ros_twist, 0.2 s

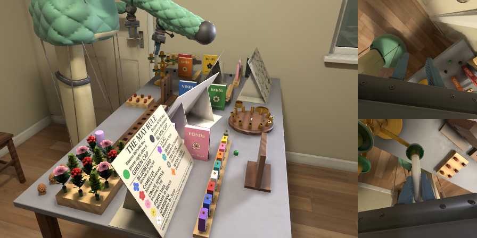R 394 -171 268, -27 7 -96, -26 -97 1, 16. L 525 282 292, 0 0 -100, 89 -45 1, 36. Base. Camera -764 -1639 750, 60 64 -47, 73 -68 0

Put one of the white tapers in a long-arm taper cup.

right_twist: {linear: {x: 0.005, y: 0.003, z: -0.045}, angular: {x: 0.00, y: 0.00, z: 0.00}}
right_gripper: {position: 0.008}
left_twist: {linear: {x: 0.000, y: 0.000, z: 0.000}, angular: {x: 0.00, y: 0.00, z: 0.00}}
left_gripper: {position: 0.036}
cmd_vel: {linear: {x: 0.000, y: 0.000}, angular: {z: 0.00}}
